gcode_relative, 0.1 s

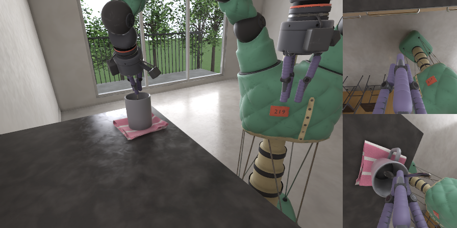R 365 -536 138, -46 -12 -88, -85 -23 47, 8. L 488 -106 186, 0 0 -100, -35 -94 0, 19. Camera 947 -228 333, -87 -28 -41, -29 96 -3

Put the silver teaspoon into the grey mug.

T1 G91 G1 X0.5 Y0.0 Z-6.8 A0.0 B0.0 C0.0 S0.2
